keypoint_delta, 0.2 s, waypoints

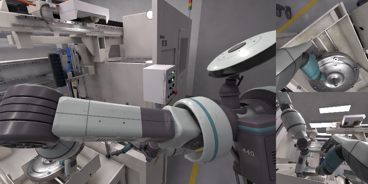R -182 557 619, -94 32 -12, -34 -89 31, 68, tips 22 14 154, 30 102 155, 6 102 154. L -487 655 589, -78 40 48, -34 -92 20, 59, tips 21 -20 153, 30 -108 155, 6 -90 153. Camera 726, -1 34 94, 100 4 0

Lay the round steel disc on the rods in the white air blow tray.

R500499500502505498499497501t500500500i500500500m500500500 L501499500498498500502506498t500502500i501501500m500497501
